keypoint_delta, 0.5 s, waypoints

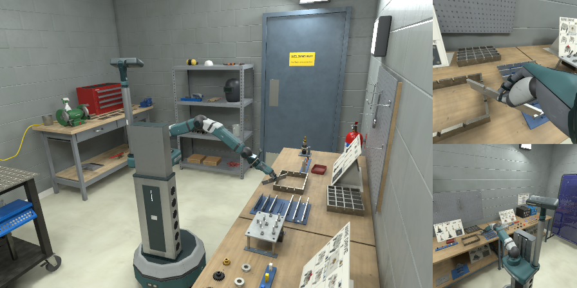R 338 791 1652, 53 81 27, 45 0 -89, 0, tips 15 39 124, 21 54 125, 4 54 125. Base. Camera 900, -1 32 95, 100 3 0

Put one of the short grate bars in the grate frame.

R499499500503500496499501504t504517494i499488495m501495497 B576497457
